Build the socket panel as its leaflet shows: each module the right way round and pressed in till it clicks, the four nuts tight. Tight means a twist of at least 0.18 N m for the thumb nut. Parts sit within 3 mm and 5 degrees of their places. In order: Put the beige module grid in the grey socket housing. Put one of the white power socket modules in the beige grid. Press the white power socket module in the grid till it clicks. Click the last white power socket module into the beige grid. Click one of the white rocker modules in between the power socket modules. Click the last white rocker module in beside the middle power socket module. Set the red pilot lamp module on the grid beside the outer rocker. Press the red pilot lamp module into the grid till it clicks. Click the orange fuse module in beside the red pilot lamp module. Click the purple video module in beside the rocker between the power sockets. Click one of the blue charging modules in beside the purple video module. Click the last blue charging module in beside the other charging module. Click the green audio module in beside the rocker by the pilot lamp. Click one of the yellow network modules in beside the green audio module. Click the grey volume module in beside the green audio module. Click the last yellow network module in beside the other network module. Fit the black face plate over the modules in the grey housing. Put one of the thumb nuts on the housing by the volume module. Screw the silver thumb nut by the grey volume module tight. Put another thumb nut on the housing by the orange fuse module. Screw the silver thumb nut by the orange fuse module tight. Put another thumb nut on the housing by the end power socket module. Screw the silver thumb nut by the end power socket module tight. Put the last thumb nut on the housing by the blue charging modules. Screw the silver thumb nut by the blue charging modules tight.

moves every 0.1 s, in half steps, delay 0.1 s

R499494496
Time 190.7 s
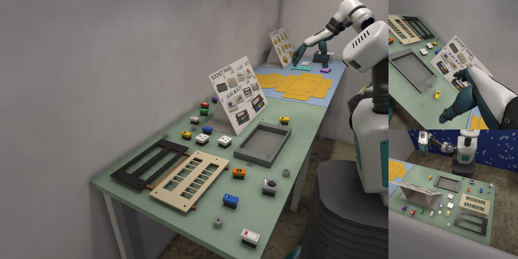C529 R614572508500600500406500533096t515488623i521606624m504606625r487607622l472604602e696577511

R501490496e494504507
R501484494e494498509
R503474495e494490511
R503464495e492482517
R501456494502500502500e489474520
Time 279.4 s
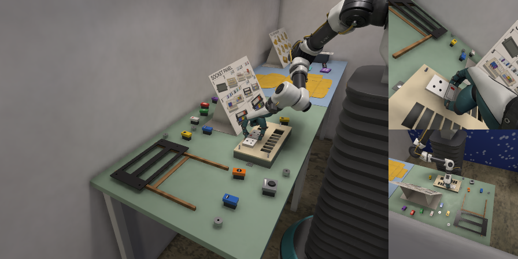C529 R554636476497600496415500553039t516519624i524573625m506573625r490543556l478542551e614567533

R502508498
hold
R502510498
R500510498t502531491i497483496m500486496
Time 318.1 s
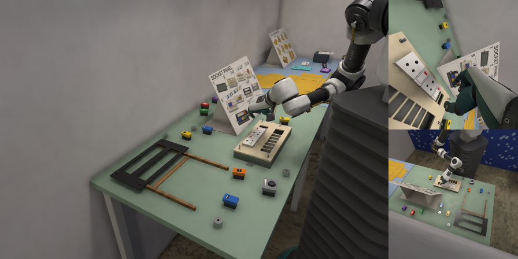C529 R562621488528584546415499553030t515516624i515578625m506544574r490541566l479539559e642584485

R436470445481498512500r500500501
R429478443479498514500
R427482443479498514500
R427480443479498514500
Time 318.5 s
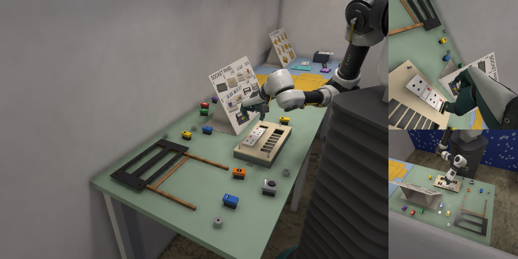C529 R551615478522591536415499553032t515515624i515579625m506544575r490541566l479539560e632591476

R427480441476498515500
R427482441476498515500
R427482441478498516500
R427480443478498516500
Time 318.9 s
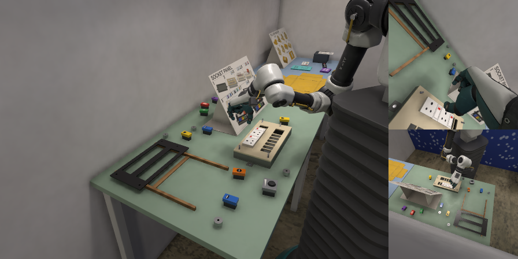C529 R536612466512597522415499552032t515514624i515579625m506544575r490541566l479539560e621596467

R432482446480498514500
R439486454481500512500
R446488457483500511500
R453486463485500511500
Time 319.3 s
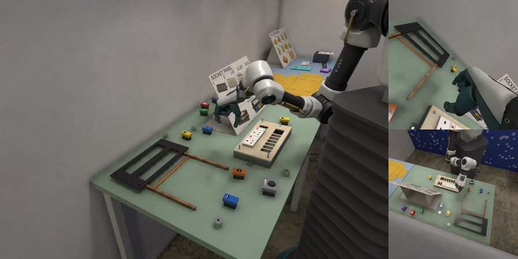C529 R522609456503600509414498551032t515514624i515579625m506544575r490541566l479539560e610598458

R462488469488498510500
R469490473488498508500
R483494484
R493494492
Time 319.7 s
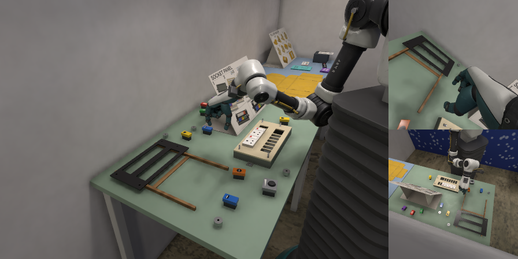C529 R514608450497600500414498551032t515514624i515579625m506544575r490541566l479539560e604598454

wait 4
R502498498
hold
hold
hold
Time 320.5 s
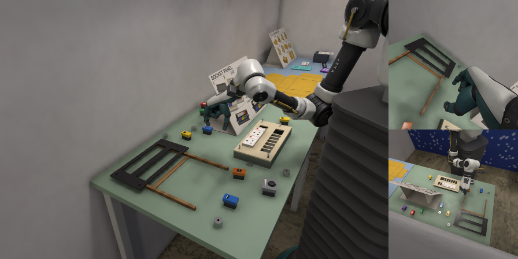C529 R513607449496600499414498551032t515514624i515579625m506544575r490541566l479539560e604598453

B499499501
B494496505
B487492510
B480488516
B475484521
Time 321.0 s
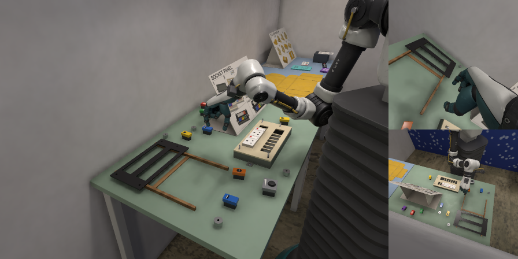C529 R513607449497600499413498550032t515514624i515579625m506544575r490541566l479539560e605598456

B469480525
B465477529
B461474532
B459472535
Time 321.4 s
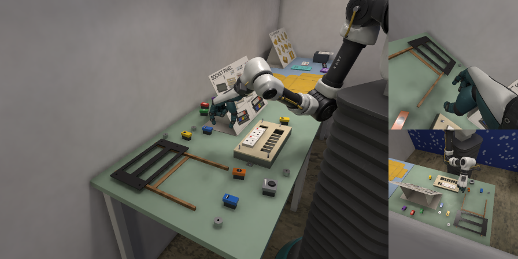C529 R519607452497600499410498544032t515514624i515579625m506544575r490541566l479539560e610598465

B457471536
B457471536
B456471535
B459473534
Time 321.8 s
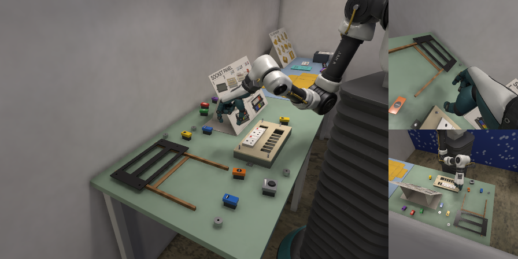C529 R527607457497600498406498534032t515514624i515579625m506544575r490541566l479539560e615598479

B462474532
B466477528
B470480525
B476484520
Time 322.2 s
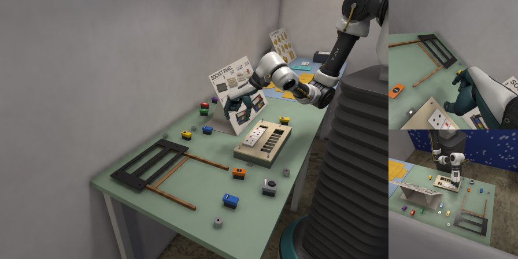C529 R534607463497600498403498525032t515514624i515579625m506544575r490541566l479539560e620598491

B482488515
B488493510
B494497505
hold
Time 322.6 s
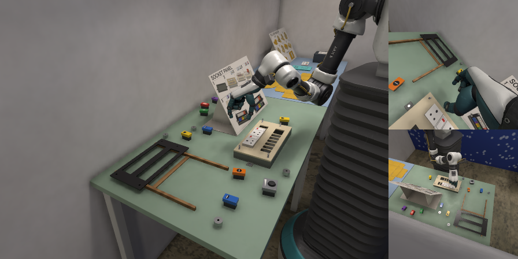C529 R537607465497600497402498521032t515514624i515579625m506544575r490541566l479539560e621598498

B499499500
B499499501
B498498502
B496498503
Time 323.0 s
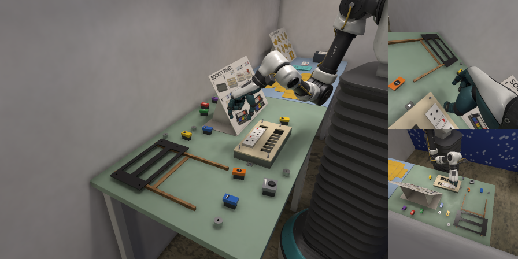C529 R537607465497600498402498521032t515514624i515579625m506544575r490541566l479539560e621598499

B495497504
B495497504
B495497504
B494496505
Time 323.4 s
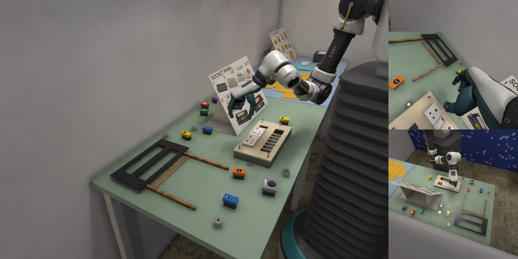C529 R537607466497600498402498520032t515514624i515579625m506544575r490541566l479539560e622598500

B493495506
B492495507
B492495507
B491495507
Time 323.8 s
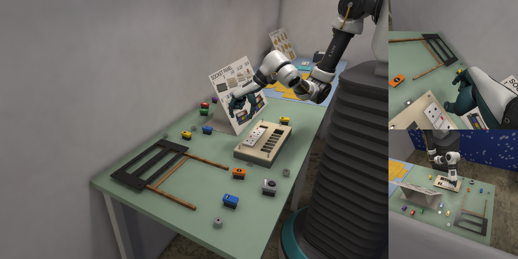C529 R538607467497600498402498518032t515514624i515579625m506544575r490541566l479539560e622598503

B491495507
B491494507
B491494507
B490494508
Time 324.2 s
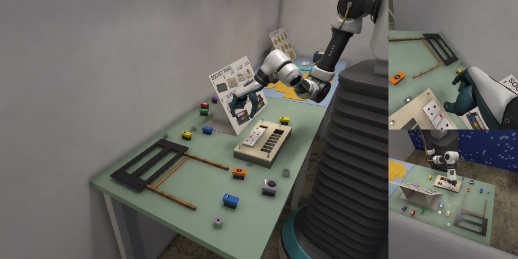C529 R540607468497600498401498516032t515514624i515579625m506544575r490541566l479539560e623598506

B490494508
B491494508
B491494508
B491494508
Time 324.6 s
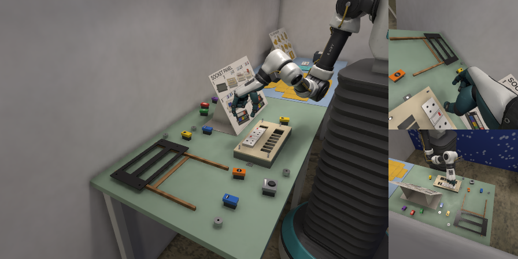C529 R541607470497600497401498514032t515514624i515579625m506544575r490541566l479539560e623598509

B490494507
B491494507
B492495507
B492495507
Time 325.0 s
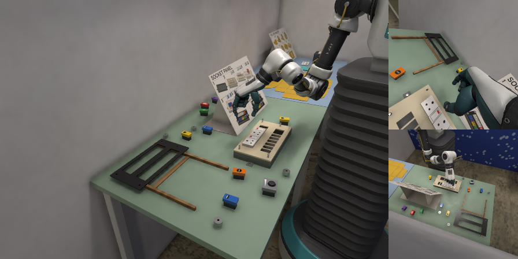C529 R542607471497600497401498512032t515514624i515579625m506544575r490541566l479539560e624598512

B492495506
B493495505
B494496505
B494497505
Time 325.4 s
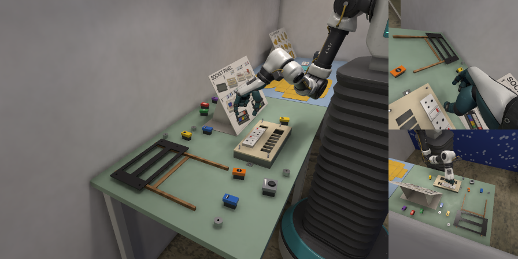C529 R543607472497600497401498510032t515514624i515579625m506544575r490541566l479539560e624598515

B495497504
B496497503
B497498503
B497498503
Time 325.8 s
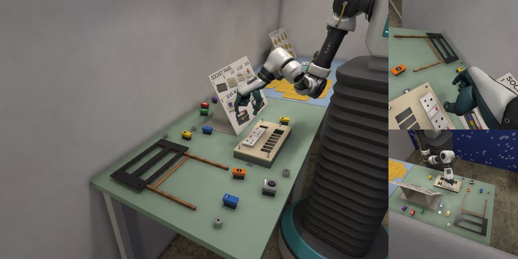C529 R544607473497600497400498509032t515514624i515579625m506544575r490541566l479539560e624598517

hold
B499499501
hold
hold
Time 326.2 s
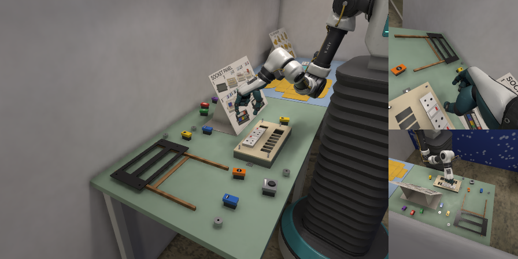C529 R544607473497600497400498508032t515514624i515579625m506544575r490541566l479539560e624598518

hold
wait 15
R502502498
R502514498e500516502
R502532500e498534502
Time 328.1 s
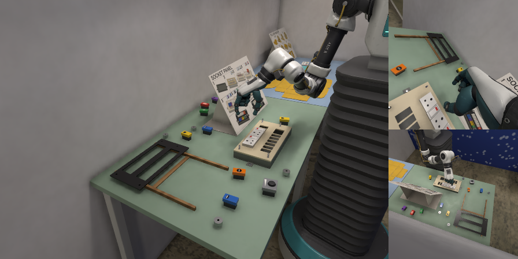C529 R544608473497600497400498508032t515514624i515579625m506544575r490541566l479539560e624598518

R502544500e495550503
R500492498
hold
hold
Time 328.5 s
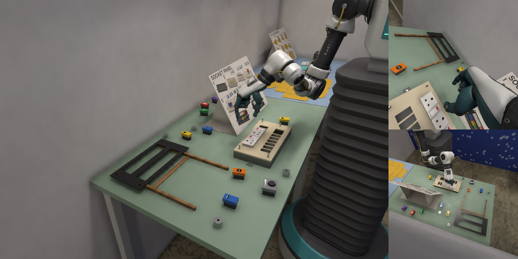C529 R544609473497600497400498508032t515514624i515579625m506544575r490541566l479539560e624600518

hold
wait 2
B500507500
B500517500
B500523500
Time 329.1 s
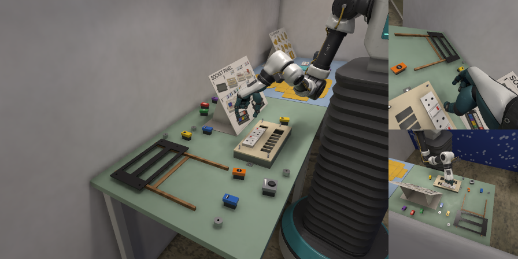C529 R545610473498600497400498508032t515514624i515579625m506544575r490541566l479539560e625600517

B500518501
hold
hold
hold
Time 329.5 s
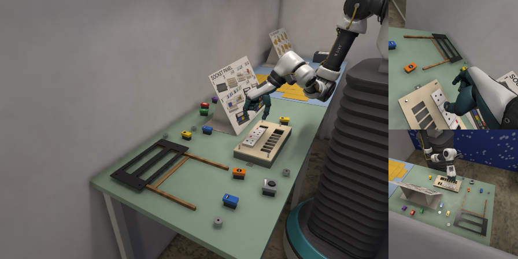C529 R551609466497600498400497508032t515514624i515579625m506544575r490541566l479539560e630600512

hold
hold
hold
hold
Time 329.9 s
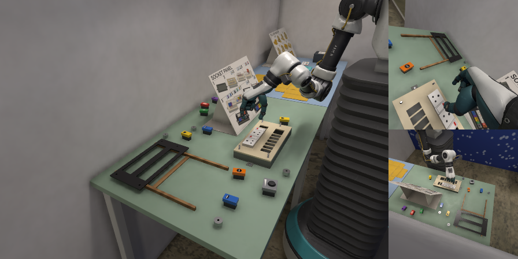C529 R549610468498600497400498508032t515514624i515579625m506544575r490541566l479539560e629600513

hold
hold
hold
hold
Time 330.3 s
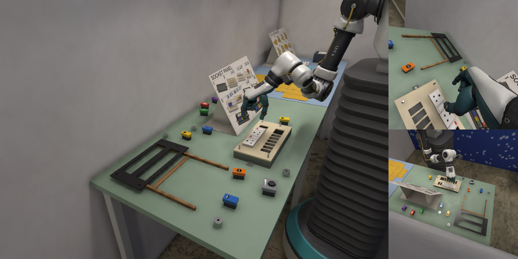C529 R550609468497600497400498508032t515514624i515579625m506544575r490541566l479539560e629600512

R503502497
R503514497e497516503
R502530498e497532505
R502538500e493544505
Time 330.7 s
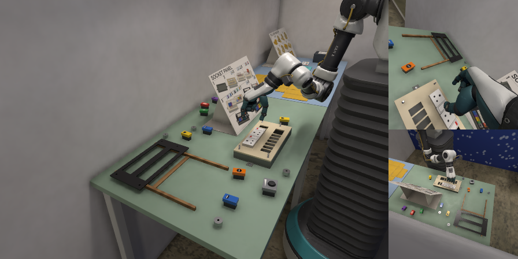C529 R550612468497600497400498508032t515514624i515579625m506544575r490541566l479539560e630601512

R500524500e493534503
R500506498
hold
hold
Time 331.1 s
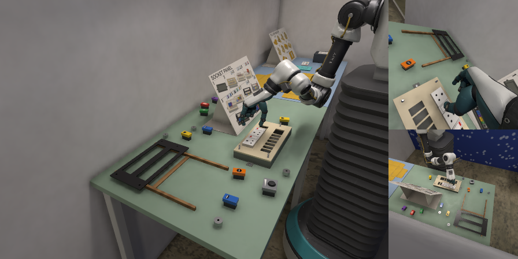C529 R549616468497600497400498508032t515514624i515579625m506544575r490541566l479539560e629608512

hold
hold
hold
B499498507
B497492522
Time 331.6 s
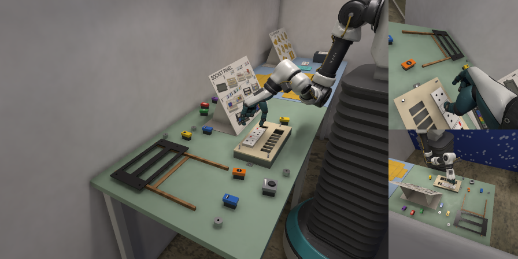C529 R550616468497600497400498508032t515514624i515579625m506544575r490541566l479539560e629607512

B496487535
B496486538
B497490527
hold
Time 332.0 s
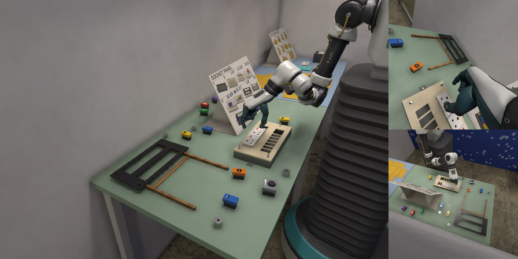C529 R549616461498600497400498500032t515514624i515579625m506544575r490541566l479539560e624607512

hold
hold
hold
hold
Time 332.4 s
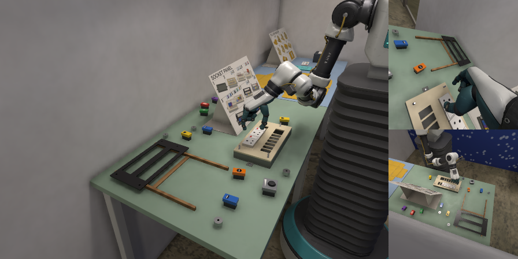C529 R549616459498600497400498498032t515514624i515579625m506544575r490541566l479539560e624607511

hold
hold
hold
hold
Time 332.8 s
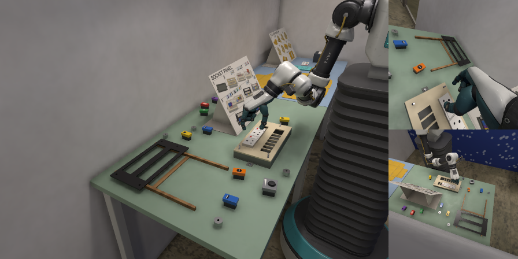C529 R548616459498600497400498498032t515514624i515579625m506544575r490541566l479539560e623607512

R495496503504496501500
R486496509510490500500
R476498515517484498500
R471498518519480498500
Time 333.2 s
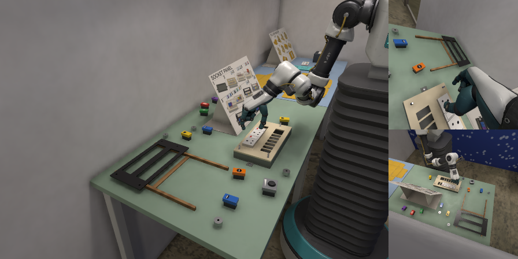C529 R547616460498600500400498495032t515514624i515579625m506544575r490541566l479539560e621607513

R469498522521478497500
R466496525523476497500
R463496527524476495500
R463496529524474493500
